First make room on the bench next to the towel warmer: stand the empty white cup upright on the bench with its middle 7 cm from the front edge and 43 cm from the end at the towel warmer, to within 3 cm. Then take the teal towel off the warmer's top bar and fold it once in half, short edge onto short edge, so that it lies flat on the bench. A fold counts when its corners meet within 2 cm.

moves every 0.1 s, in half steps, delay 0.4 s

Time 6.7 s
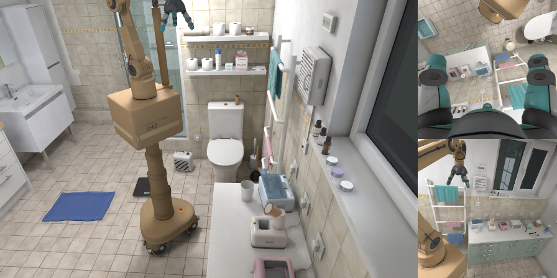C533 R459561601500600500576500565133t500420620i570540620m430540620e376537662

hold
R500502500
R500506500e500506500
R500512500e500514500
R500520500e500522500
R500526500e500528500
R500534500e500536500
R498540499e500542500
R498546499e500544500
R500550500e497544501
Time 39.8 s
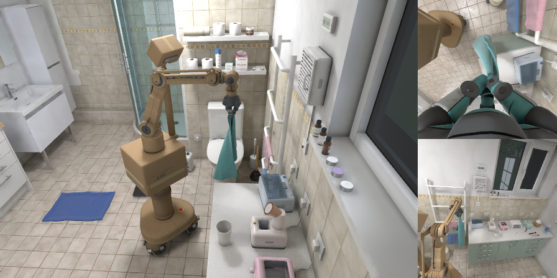C533 R527687609500600500568500427000t500492618i507504619m487507622e423640640

hold
hold
hold
Ri479488478
hold
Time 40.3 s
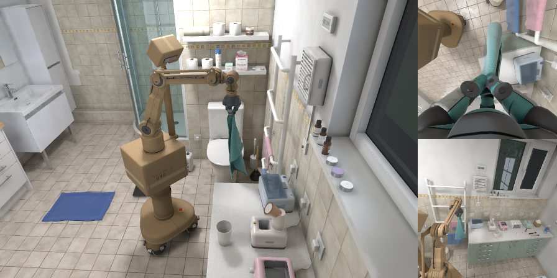C533 R527687609500600500568500427000t500492618i507504619m487507622e423640640

hold
hold
Ri479488478
hold
hold
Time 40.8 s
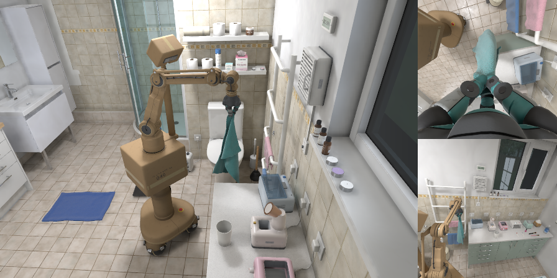C533 R527687609500600500568500427000t500492618i507504619m487507622e423640640

hold
hold
hold
hold
Ri479488478
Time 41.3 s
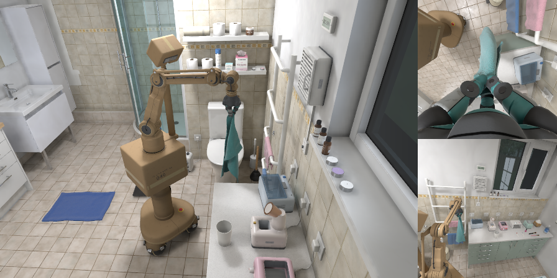C533 R527687609500600500568500427000t500492618i507504619m487507622e423640640

hold
hold
hold
hold
Ri479488478
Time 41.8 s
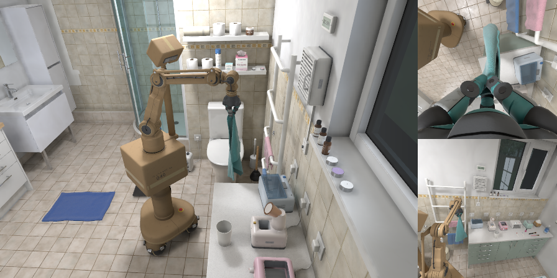C533 R527687609500600500568500427000t500492618i507504619m487507622e423640640

hold
hold
hold
hold
hold
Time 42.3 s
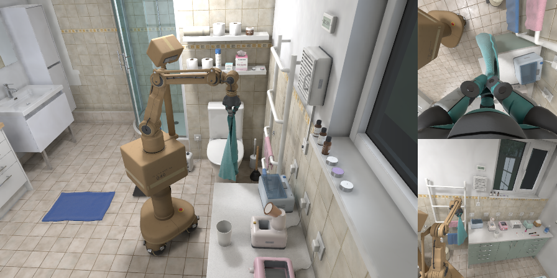C533 R527687609500600500568500427000t500492618i507504619m487507622e423640640

Ri479488478
hold
hold
hold
hold
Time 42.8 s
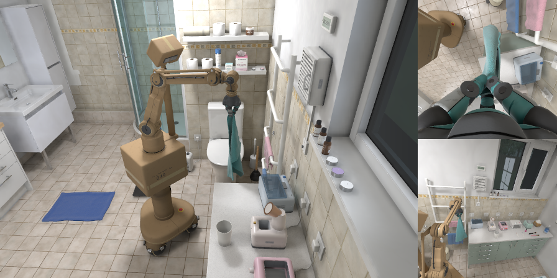C533 R527687609500600500568500427000t500492618i507504619m487507622e423640640

hold
Ri479488478
hold
hold
hold
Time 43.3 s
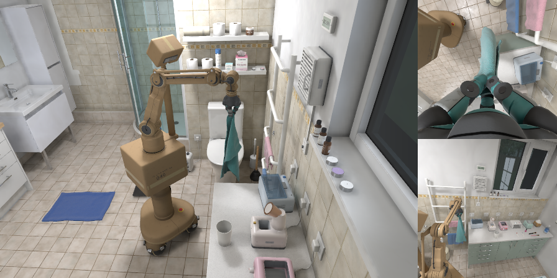C533 R527687609500600500568500427000t500492618i507504619m487507622e423640640

hold
hold
hold
Ri479488478
hold
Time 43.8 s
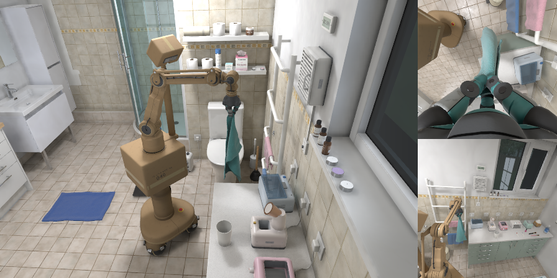C533 R527687609500600500568500427000t500492618i507504619m487507622e423640640

hold
hold
hold
hold
hold
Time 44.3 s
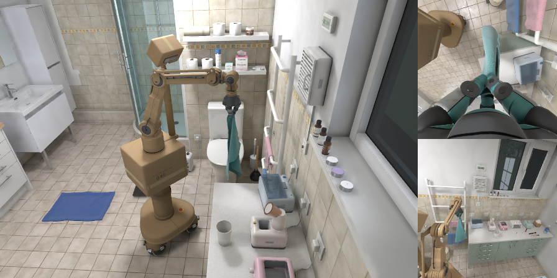C533 R527687609500600500568500427000t500492618i507504619m487507622e423640640

R503502499500518500500i479488478
R506504496500540500500
R506506494500552500500
R507506492500554500500i479488478
R506504494501554498500
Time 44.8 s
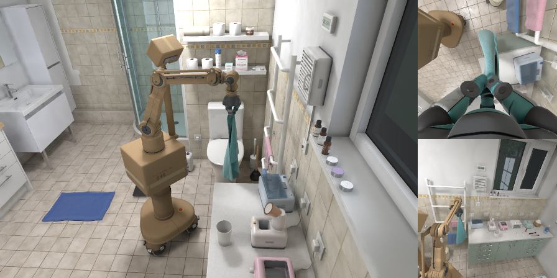C533 R527687609500600500568500426000t500492618i507504619m487507622e423640640

R506504494501554498500
R506504494500554500500
R506506494500554500500
R508506494500554500500
R506506494500554500500
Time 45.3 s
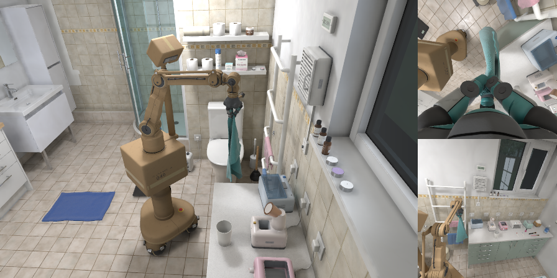C533 R529689607500600500528500404000t500492618i507504618m487507622e425641640

R506506494500554500500
R506506494500554500500
R506504494498554499500
R506504494498554499500
R506504494500548500500
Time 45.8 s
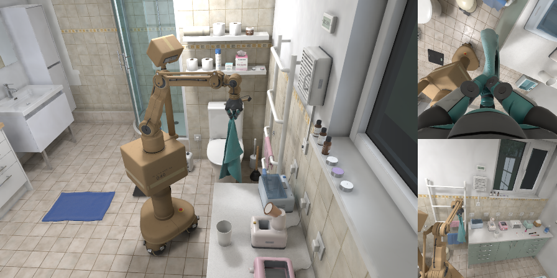C533 R531691606500600500480500402000t500492618i507504618m487507622e427642639

R506504496500540500500
R503502497500524500500
hold
hold
hold
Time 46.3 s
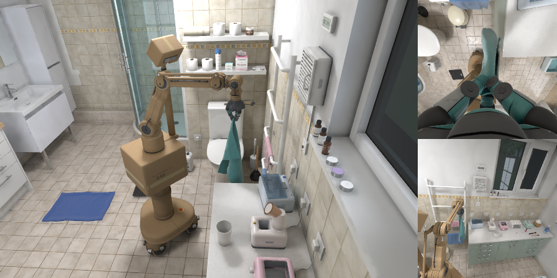C533 R533692604500600500439500421000t500492618i507504618m487507622e429643638

hold
hold
hold
hold
hold
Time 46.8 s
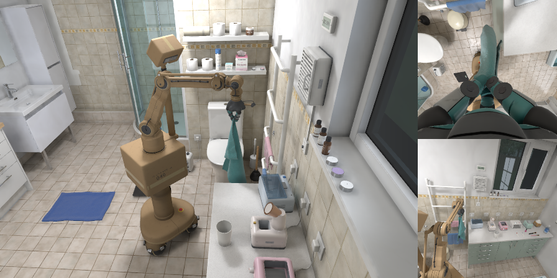C533 R533692604500600500433500425000t500492618i507504618m487507622e430643638

hold
hold
hold
hold
hold
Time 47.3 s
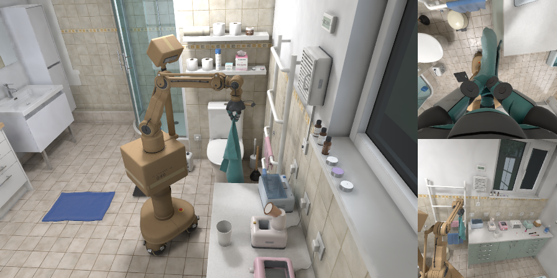C533 R533692604500600500433500425000t500492618i507504618m487507622e430643638

hold
hold
hold
hold
hold
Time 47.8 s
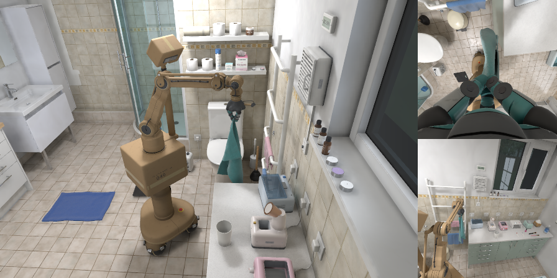C533 R533692604500600500434500425000t500492618i507504618m487507622e430643638

hold
hold
hold
hold
hold
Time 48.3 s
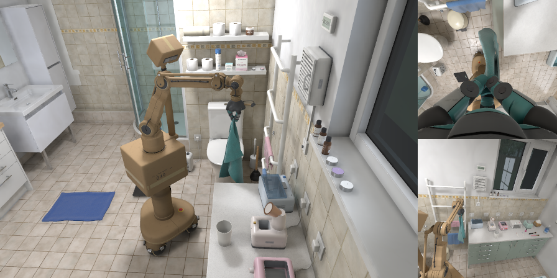C533 R533692604500600500434500425000t500492618i507504618m487507622e430643638

hold
hold
hold
hold
hold
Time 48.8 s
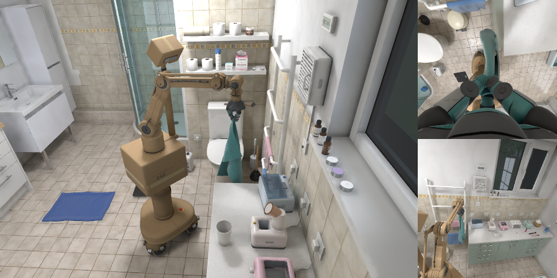C533 R533692604500600500434500425000t500492618i507504618m487507622e430643638

hold
hold
hold
hold
hold
